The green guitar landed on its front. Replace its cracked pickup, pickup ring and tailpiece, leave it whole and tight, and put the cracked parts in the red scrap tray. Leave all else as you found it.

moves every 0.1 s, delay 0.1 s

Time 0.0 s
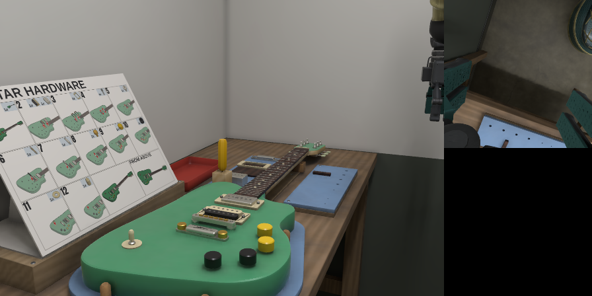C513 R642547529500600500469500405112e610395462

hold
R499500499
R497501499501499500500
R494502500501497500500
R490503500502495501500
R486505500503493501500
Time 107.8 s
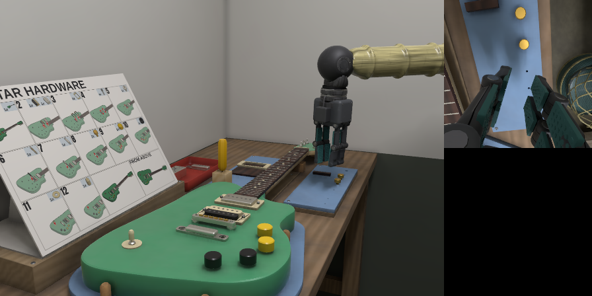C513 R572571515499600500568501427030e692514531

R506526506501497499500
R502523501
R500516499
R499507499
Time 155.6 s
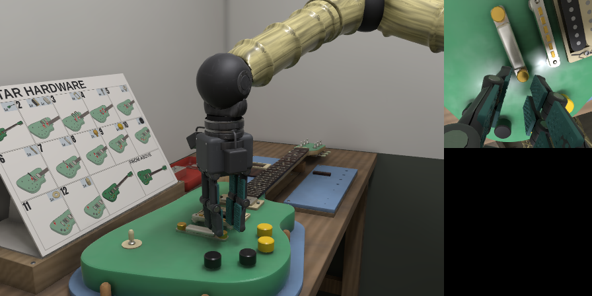C513 R501569418500600500594500534028e582478500

R481494510500545500500e496491493
R482497509500546500500e495491492
R482498508501546501500e494492492
R482499508501546500500e493492491
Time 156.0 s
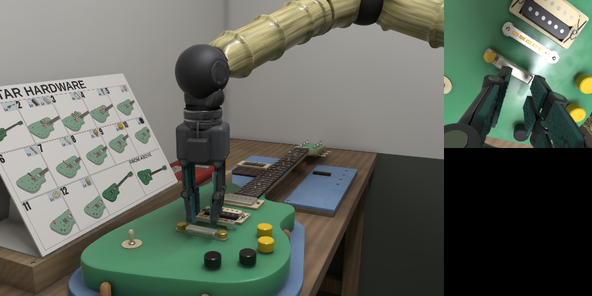C513 R493568422500600500594500466028e580475497

R482500508500547500500e493493491
R482501509500547500500e493494491
R481502509500546501500e492494490
R480505510501544501500e491495489
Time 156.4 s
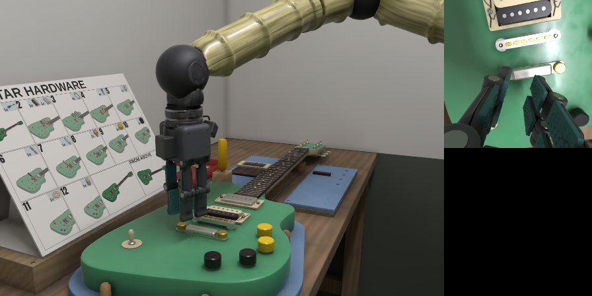C513 R485568426500600500548500413028e577472493

R481509510500539500500e490499490
R486510506500524500500e492502493
R493510503500509501500
R498506500
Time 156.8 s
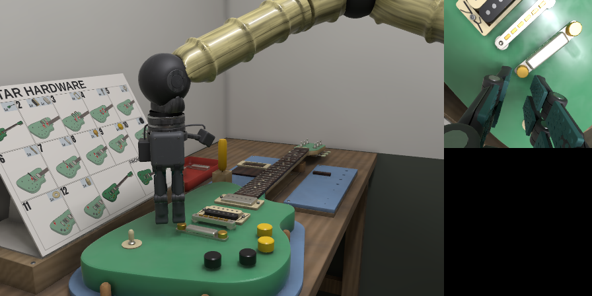C513 R478573429500600500512500401028e573473489

hold
hold
hold
R501503500500500500497
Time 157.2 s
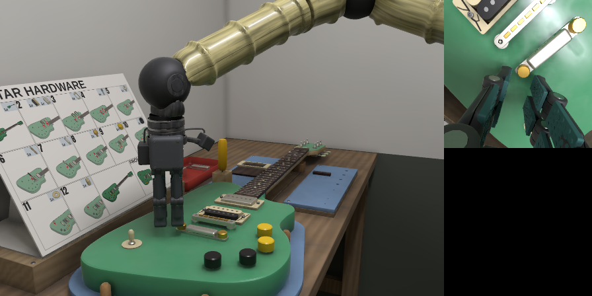C513 R478573428500600500512500401028e573473489

R501507500500500500507
R501508500
R500506500
R500503499
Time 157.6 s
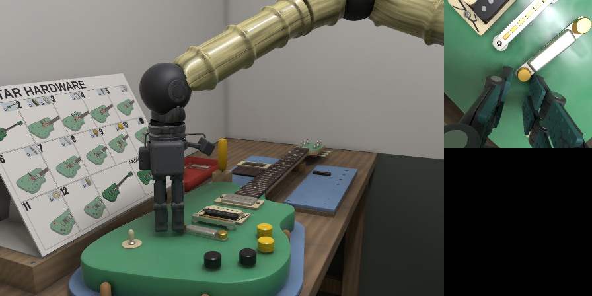C513 R479576429500600500512500401025e573474489

R500501499500500500475
hold
hold
hold
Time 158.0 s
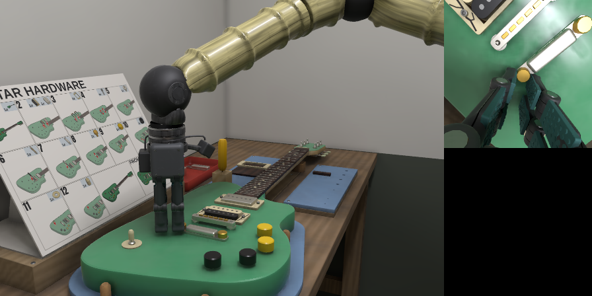C513 R479576428500600500512500401015e572474489

R500500501501504500500
R500500505501523500500e500496498
R501500508500544500500e502491498
R503500509500551500500e503486496
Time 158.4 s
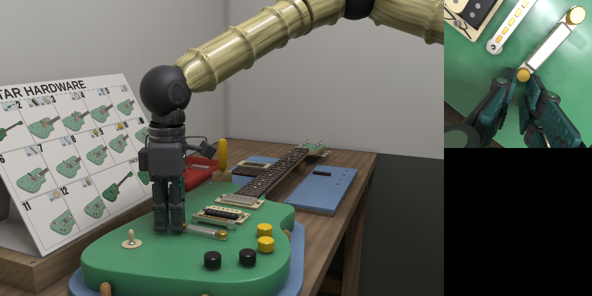C513 R479576430500600500478500402016e573472489

R504499508501551500500e503484494
R505499506501548499500e502484493
R505499505501541500500e502484493
R503499502500525500500
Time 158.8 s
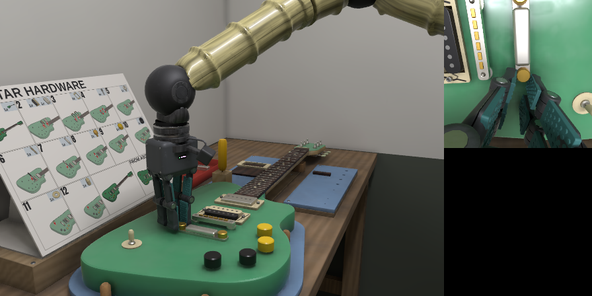C513 R481577433500600500421500439016e574466487

hold
hold
R499499500500501500515
R499499500500501500512
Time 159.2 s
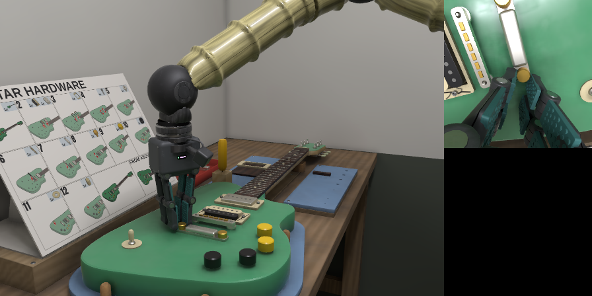C513 R481577433500600500417500445015e575465487

hold
hold
hold
hold
R501490500
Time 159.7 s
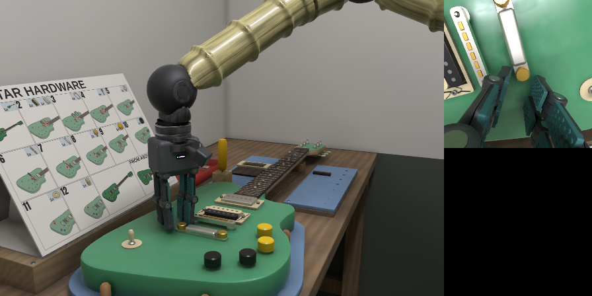C513 R481576433500600500416500445028e575465486

R501480504500501500505
R504474519e516491510
R507473536500502500503e524493518
R511475550500504500500e531494523
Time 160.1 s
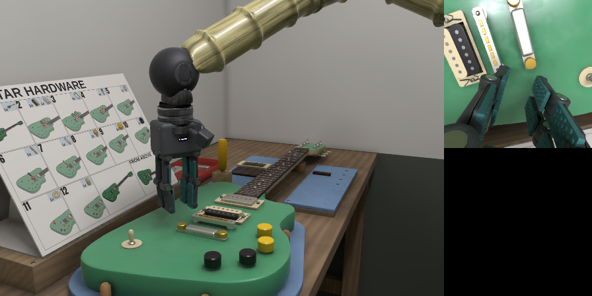C513 R482566442500600500415500447032e582461491

R516479557500506499500e534497526
R517481558500507499503e535498525
R517483557501507500506e533499522
R517483556501507500500e533500520
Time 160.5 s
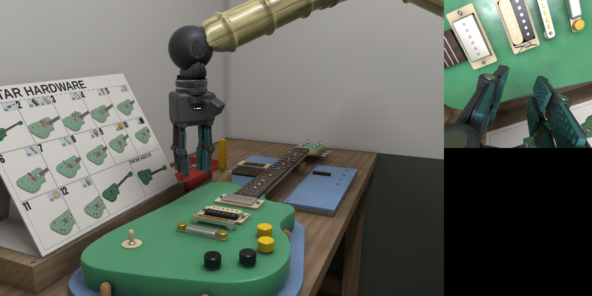C513 R488558467500600500410500455038e597460502

R517484556501507499503e531501518
R516485557500507499500e529502517
R516487557500507500500e527502515
R515490557501506500500e524505514
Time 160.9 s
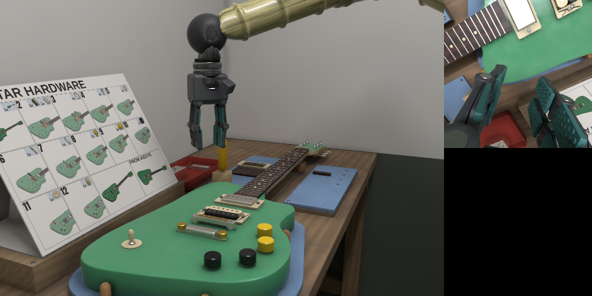C513 R495551493500600499406499465041e610461510

R514493555501505499503e520508512
R511497548501504499500e514509510
R509500537501503500500
R506503524
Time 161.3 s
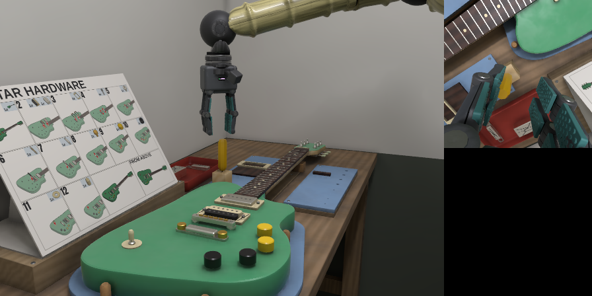C513 R500550514500600500404500471044e617464515

R504504513
R502503505
hold
hold
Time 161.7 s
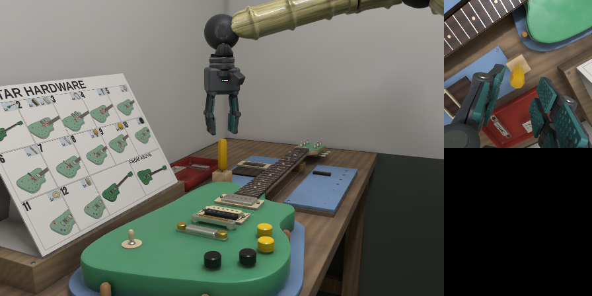C513 R501551518500600500404500471044e618465516

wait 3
R499499499
R499499498
hold
hold
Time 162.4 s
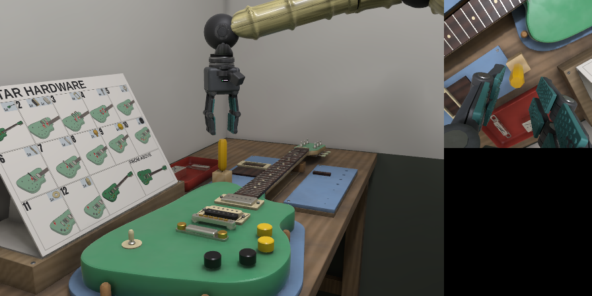C513 R501551517500600500404500471044e618465516

hold
R501510500499497500500
R502521500499495500492
R502530500499495501500e500514506
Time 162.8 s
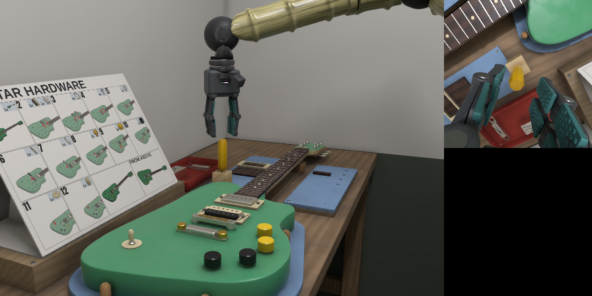C513 R501555517500600499405500468043e617467517

R501531500499497501491e499516506
R501526499
R500516499
R500507498
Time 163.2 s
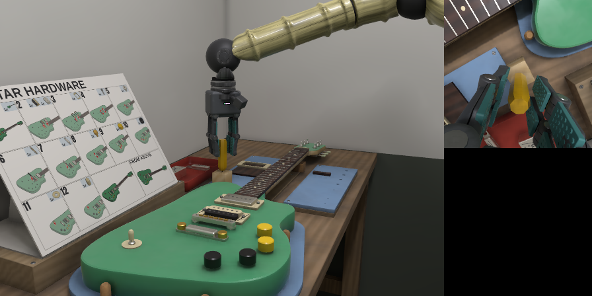C513 R501567518499600498406499465034e616472518

hold
hold
R500500500500499500500
hold
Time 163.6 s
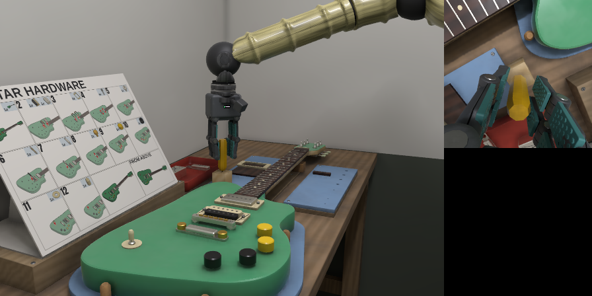C513 R501567518499600498406499465034e616472518

hold
R500499499500500500466
hold
hold
hold
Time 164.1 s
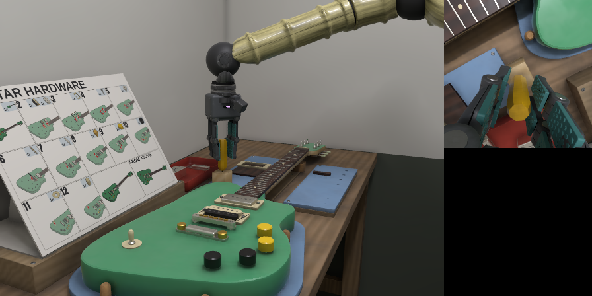C513 R501567518499600498407499465021e616472518

hold
hold
R500489499
R500478498
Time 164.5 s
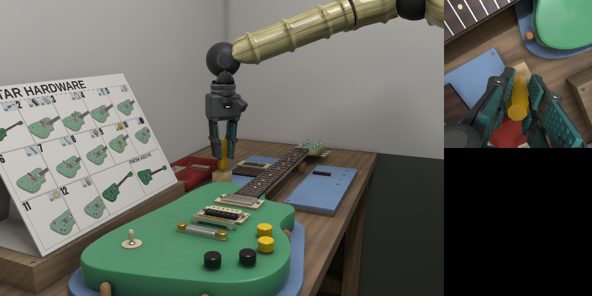C513 R501566518499600498407499465020e617471518

R500466497e507489498
R501461496500501500500e508488498
R501465490500504500500e507486497
R501473480500507500500
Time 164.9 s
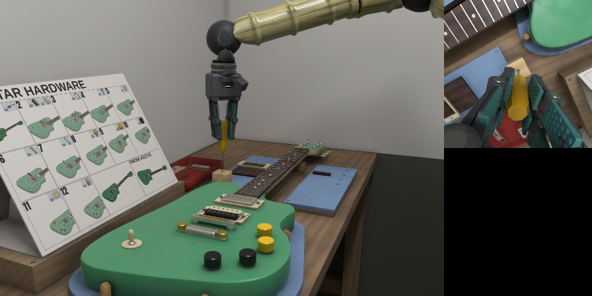C513 R502551516499600499406498467020e620466517

R503483464500511500500
R506491450500515499500e501482491
R508496444500519499500e499483490
R508500444500523499500e496482489
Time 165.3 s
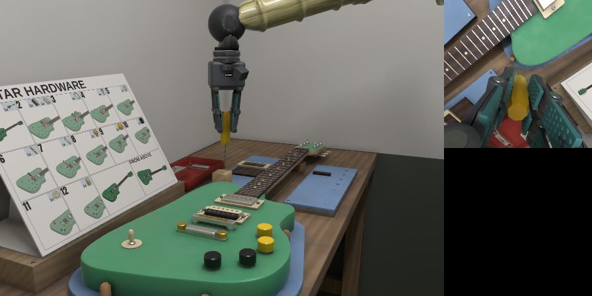C513 R504546496499600500401499489020e620458513

R506501444500524500500e492479486
R506502443499524500500e489478483
R506502440499524499500e487478480
R507503439500524499500e484478478
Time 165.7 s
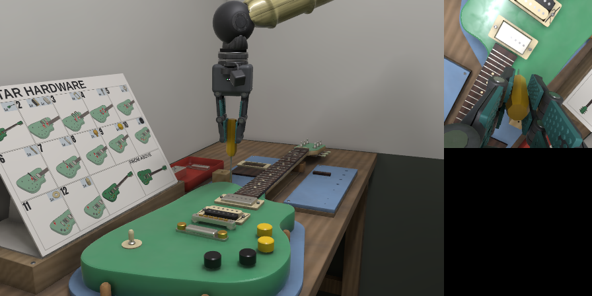C513 R508547472499600500403499525020e616448506

R507502442500521499500e484478477
R507500446499517500500e485479477
R506500454499513500500e487484481
R505500463499509500500e489488484
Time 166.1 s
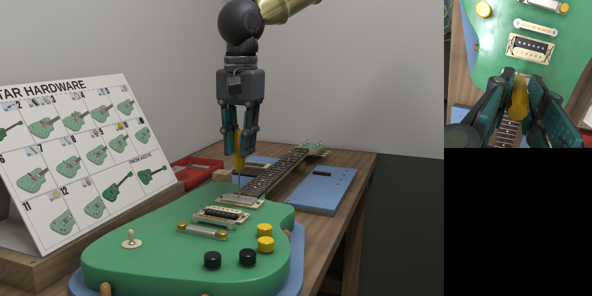C513 R511548449500600501413499550020e610439495

R503501474499505500500e492493489
R502500484
R501500493
hold
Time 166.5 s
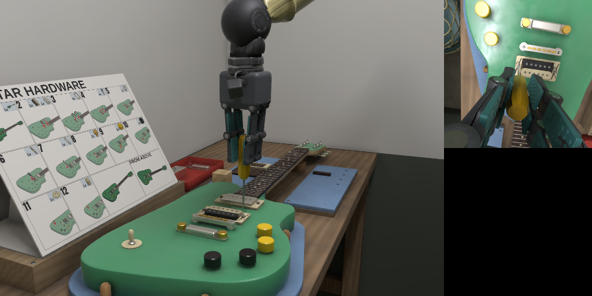C513 R513548441500600500416500554020e607436492

hold
hold
hold
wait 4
R500502499500514500500
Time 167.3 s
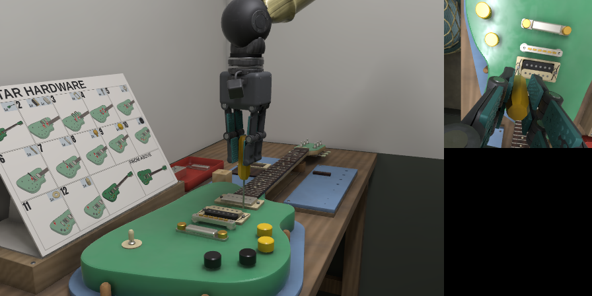C513 R512548441500600500416500554020e607437492

R500505498500527500500e493475472
R500505497500528500500e491466460
R500503498500523500500e492469459
R500503499500520500500e491470454
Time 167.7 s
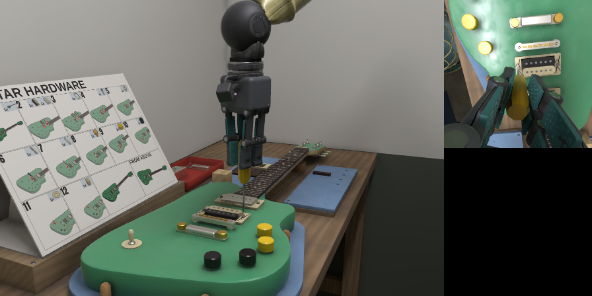C513 R512551440500600500439500579020e604425478

R500504501500514500500e491476460
R500503500e493487475
R500502500e497495489
Re498499497
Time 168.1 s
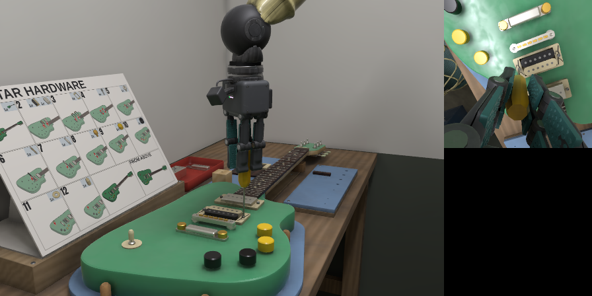C513 R513552440500600499453501588020e602418466

hold
R500502500501500500500
hold
R501499499500498500500
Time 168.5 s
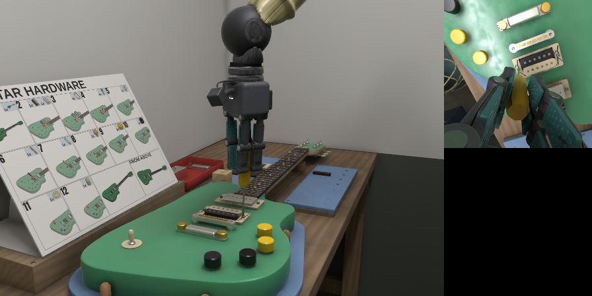C513 R512552441500600500453500588020e602418465

R501499499500480500500e504510518
R500499499500457499500
R500499500499445499500e507527542
R500499501498443499500e508531545
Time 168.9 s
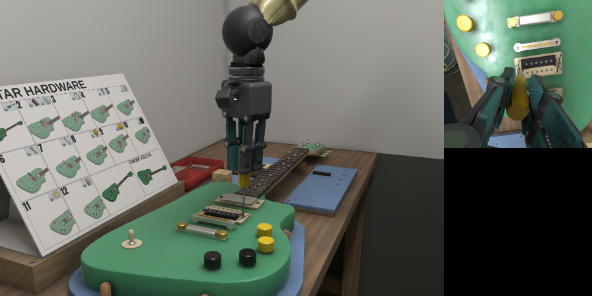C513 R512552440500600502420499560020e603424475

R500499500498443499500e507531541
R501499499499443500500
R501499499499444500500e505528531
R500499500498445499500
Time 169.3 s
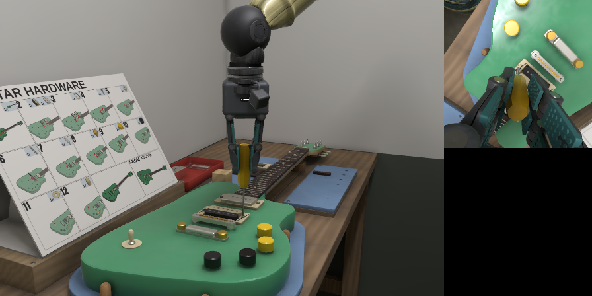C513 R513552441500600501403500478020e605435490

R500499500498445499500e502528525
R499500499499445499500e502527522
R500500499499446500500
R501500500499447500500e502522517
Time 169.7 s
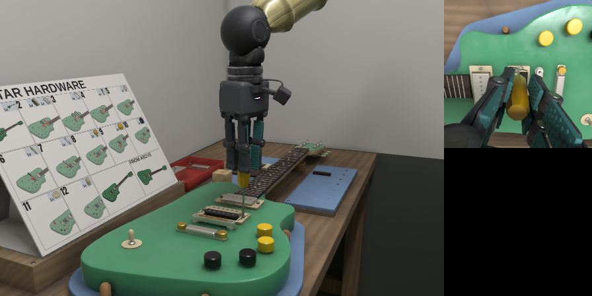C513 R512552441500600501451501413020e606446499

R501500499500448500500e501521515
R500501500500448500500
R498501499500448499500e499519511
R499500499500448499500
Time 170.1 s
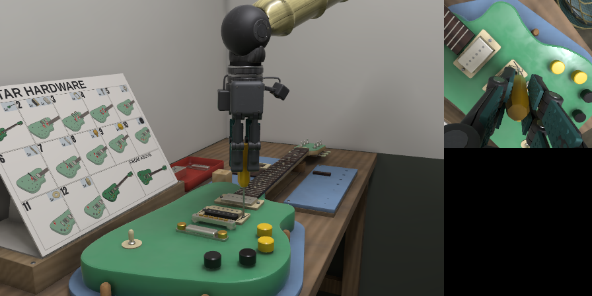C513 R512552441500600500528500404020e606455505

R500500499500448500500e499516509
R500500499500448500500
R500500499500448500500e500515508
R500500499500448500500
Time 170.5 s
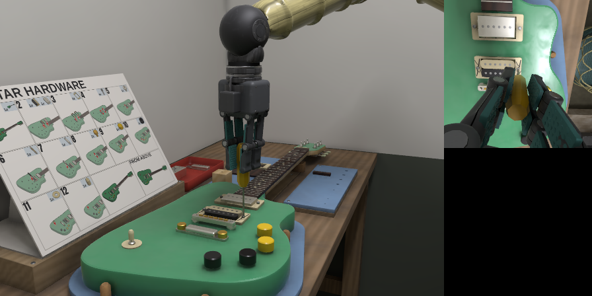C513 R512552441500600500588500453020e606462509

R500501499500448500500e500515508
R501500499500447500500
R501500499500448500500e500513506
R500500499500448500500
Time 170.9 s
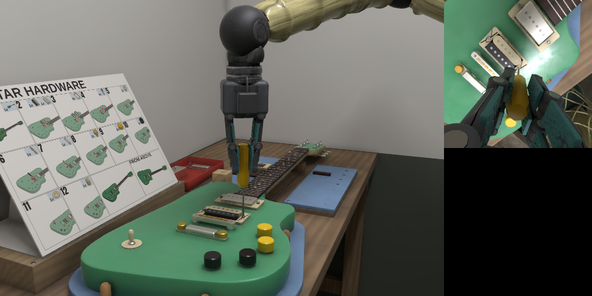C513 R512552441500600500595500531020e606468511

R500501499500448500500e499513505
R501500500500448500500
R501500499500448500500e500512505
R500499499500447500500
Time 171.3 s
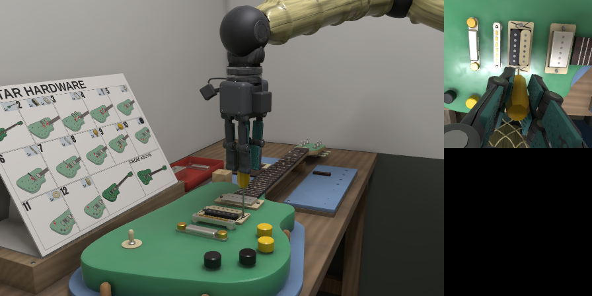C513 R512552441500600500545500589020e605473514

R500500500500448500500e499510503
R500500501499451500500e500512504
R500497499500467500500
R500494499500491500500
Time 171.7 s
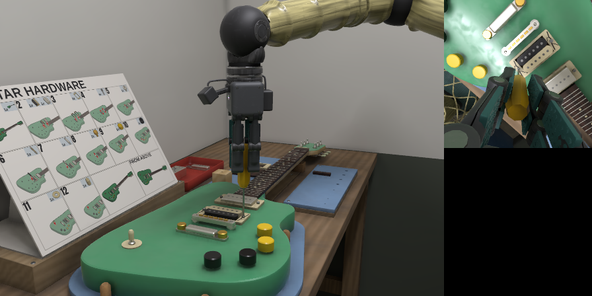C513 R512552441501600499473501596020e605476515

R500493499500517500500
R501494499500537500500e502493498
R500498500500547500500e501493498
R499500501500550500500
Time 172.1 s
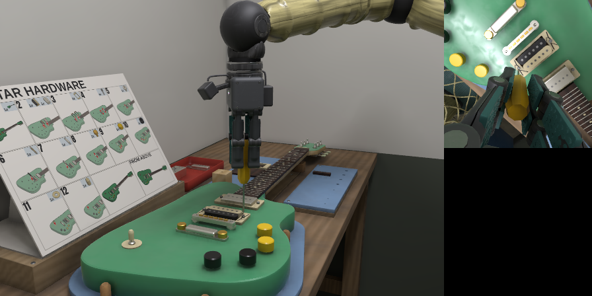C513 R513550441500600499506501600020e606473514

R499499499501550500500e500489496
R501499498501550500500
R501499499500550500500e501489495
R500499500500551500500
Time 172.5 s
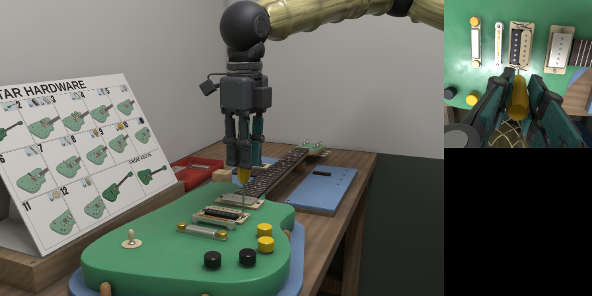C513 R512550441500600500574500568020e606468512

R500499501500552500500e501488495
R499499500500553500500
R500499500500553500500e500487494
R500498499501552500500
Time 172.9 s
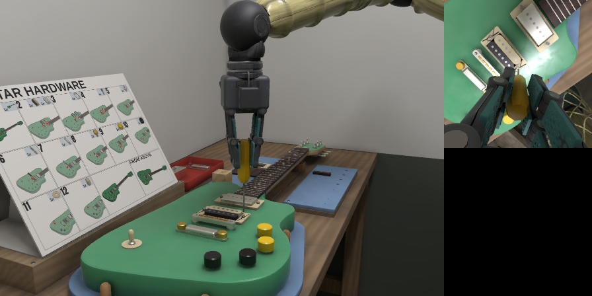C513 R512550441500600500600500495020e607462510

R501500500500552500500e500487493
R500500500500553500500
R500500499500553500500e500486491
R500499499500552500500
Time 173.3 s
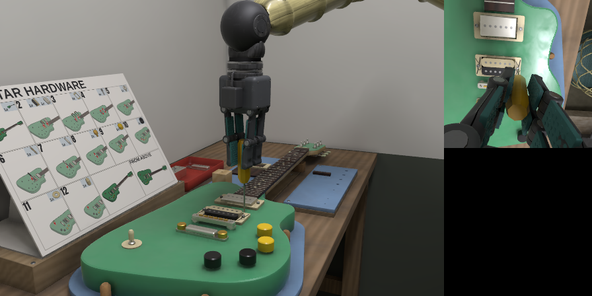C513 R512550441500600500558500418020e607456506

R500500499500552500500e500484490
R500499500500553500500
R500500500500553500500e499481487
R501499499500552500500e499482487
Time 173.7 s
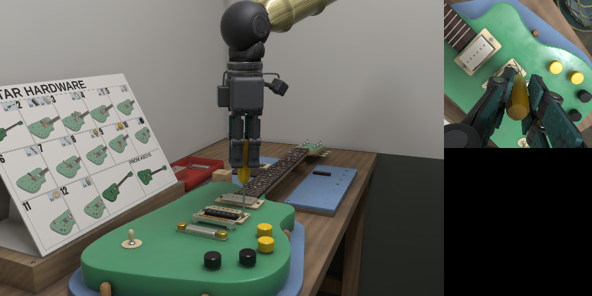C513 R512550441500600500492500400020e607448501

R501499499500553500500e498480484
R500499499500554500500e498478482
R500499499500555500500e498477480
R501499499500555500500e498476477
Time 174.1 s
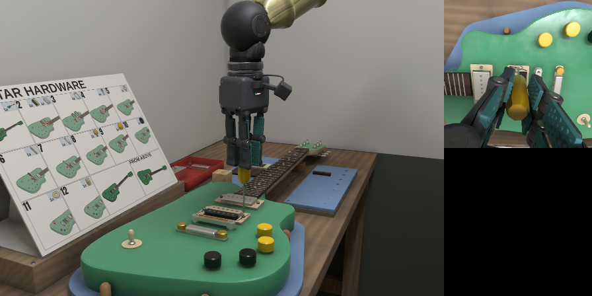C513 R512550441500600500422500438020e606438493

R501499499500555500500e497476475
R500499499500556500500e496475472
R499499499500547500500
R500500499500524500500
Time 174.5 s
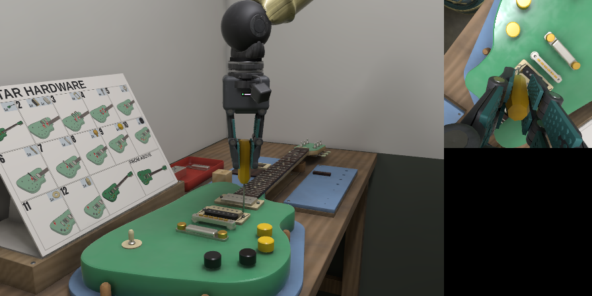C513 R512550441500600500401500516020e605428482

R500499500
Re500502502
R500500500500500500500
hold
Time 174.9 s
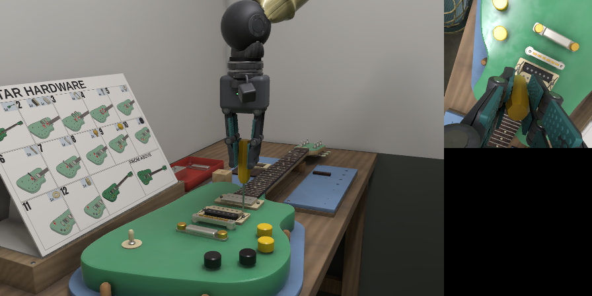C513 R512550441500600500404500528020e605427481

hold
hold
R500502501
R500504501
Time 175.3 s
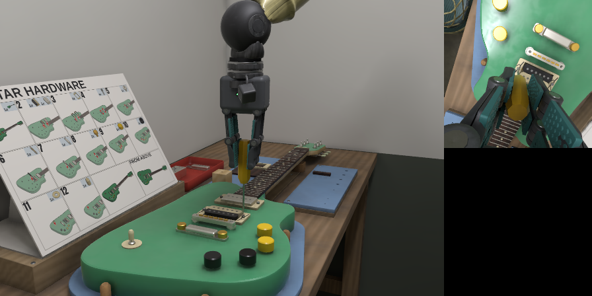C513 R512550441500600500404500528020e605427481

R500505500
R501504499
R501502499
hold
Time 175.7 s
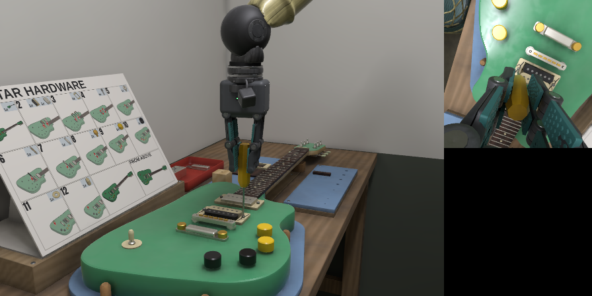C513 R512552441500600500404500528020e604427481

hold
R499501499500477499500e501514516
R499501499500453499500
R501501501499444500500e505529532
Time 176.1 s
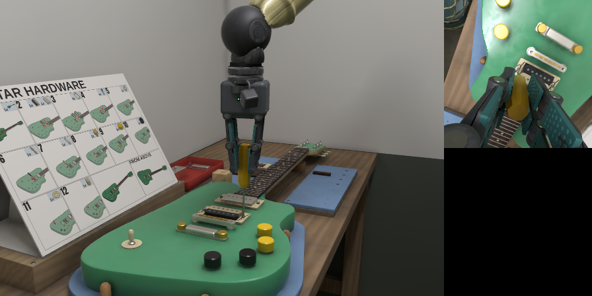C513 R512552440501600502400500504020e604432485

R501501501498444500500
R501501501498445500500e504528527
R500501500499445499500e502527523
R500501499500446499500e501526520
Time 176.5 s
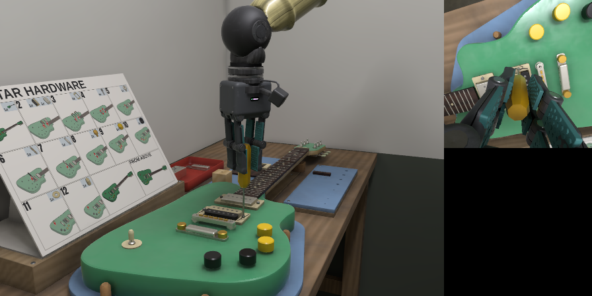C513 R512552441500600501430500429020e606443497

R500501499500446499500
R500501500499446499500e501522516
R500501500499446499500
R501501500499446500500e501521514
